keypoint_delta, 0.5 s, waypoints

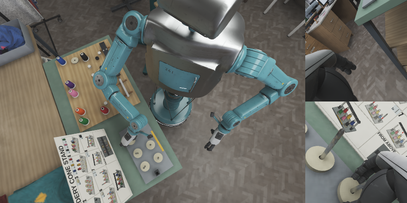R -159 901 41, 0 100 0, -77 0 -63, 48, tips 15 15 125, 21 77 126, 4 79 125. L 330 942 52, 0 100 0, 41 0 91, 96, tips 15 12 123, 21 -106 124, 4 -106 125. Base. Camera 928, -3 95 31, 100 3 0

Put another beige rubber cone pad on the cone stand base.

R499499501506500499495500498t500499500i500502500m500502500 L500500500 B500500500
